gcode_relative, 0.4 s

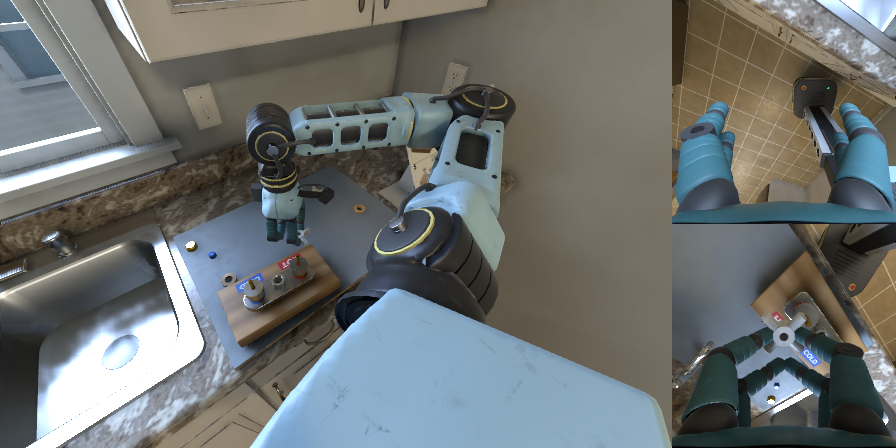R 331 -338 159, 1 -1 -100, -37 93 -2, 16, tips 19 -16 130, 19 16 130, -19 6 126, -19 -6 126. L 350 321 329, 0 0 -100, 0 -100 0, 112, tips 19 66 131, 19 -66 131, -19 -66 131, -19 66 131. Base. Head -63 47. Camera 88 -71 563, 31 -61 -73, -89 -45 0

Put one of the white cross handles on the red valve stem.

T1 G91 G1 X-3.3 Y9.2 Z-8.9 A0.0 B-0.1 C-1.4 S1.4
T2 G91 G1 X0.3 Y0.2 Z-0.1
